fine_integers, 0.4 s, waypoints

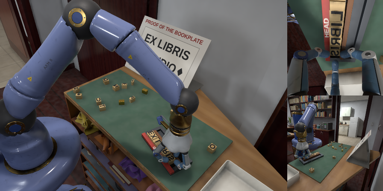R 413 -310 36, -2 -3 -100, 80 -60 0, 24, tips 0 -24 133, 19 12 133, -12 7 130. Base. Camera 55 -555 642, 51 59 -62, 77 -64 4
41294,-31035,3568,27944,13993,-441,2408,0,-2363,13285,1929,1155,13336,-1193,732,12986,0,0,0

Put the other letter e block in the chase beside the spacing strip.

41656,-30094,6311,28055,13741,-430,3959,0,-2863,13285,2429,1355,13336,-2315,1351,13186,7,-2,-1
